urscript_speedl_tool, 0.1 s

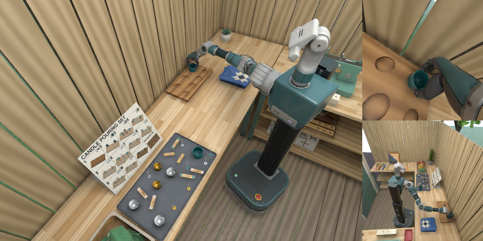R 16 1125 1389, -4 100 0, -84 -3 55, 55, tips 15 11 124, 24 81 125, 6 81 125, -10 42 56, -22 41 51. Base. Camera 1187, -5 79 61, 100 6 0

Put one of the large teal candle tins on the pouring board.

speedl(in_tool([0.000, 0.003, 0.004, 0.07, -0.02, 0.00]), a=5)
rq_move(149)
set_thumb([0.000, 0.000, 0.000])
set_index([0.000, 0.000, 0.000])
set_middle([0.000, 0.000, 0.000])
set_ring([0.000, 0.000, 0.000])
set_little([0.000, 0.000, 0.000])
set_base([0.000, 0.000, 0.00])
